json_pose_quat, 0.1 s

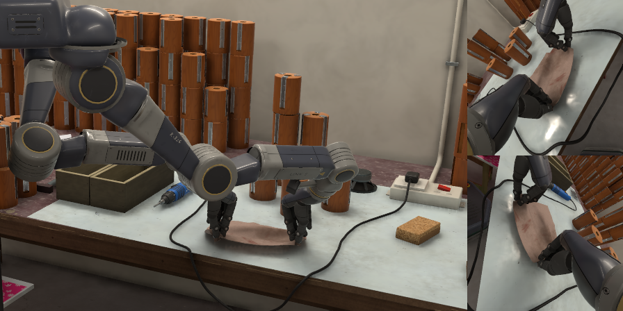R 582 -72 37, 5 1 -100, -21 98 0, 0, tips 15 38 125, 21 50 126, 3 48 126, -13 47 122, -28 49 109. L 429 9 36, 0 0 -100, -96 -27 0, 0, tips 14 -38 126, 21 -51 126, 4 -48 126, -12 -47 122, -28 -49 110. Camera -197 -1437 718, 39 87 -30, 92 -40 4
{"right": {"position": [0.582, -0.072, 0.037], "rotation": [0.025, -0.108, 0.994, 0.002], "gripper": 0.000, "thumb": [0.015, 0.038, 0.125], "index": [0.021, 0.050, 0.126], "middle": [0.003, 0.048, 0.126], "ring": [-0.013, 0.047, 0.122], "little": [-0.028, 0.049, 0.109]}, "left": {"position": [0.429, 0.009, 0.036], "rotation": [0.000, -0.798, 0.602, 0.001], "gripper": 0.000, "thumb": [0.014, -0.038, 0.126], "index": [0.021, -0.051, 0.126], "middle": [0.004, -0.048, 0.126], "ring": [-0.012, -0.047, 0.122], "little": [-0.028, -0.049, 0.110]}}

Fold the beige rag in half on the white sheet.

{"right": {"position": [0.581, -0.072, 0.045], "rotation": [0.024, -0.108, 0.994, 0.002], "thumb": [0.016, 0.049, 0.122], "index": [0.020, 0.045, 0.124], "middle": [0.004, 0.045, 0.124]}, "left": {"position": [0.429, 0.010, 0.045], "thumb": [0.015, -0.051, 0.122], "index": [0.020, -0.045, 0.124], "middle": [0.004, -0.045, 0.124], "ring": [-0.012, -0.048, 0.122], "little": [-0.027, -0.049, 0.110]}}
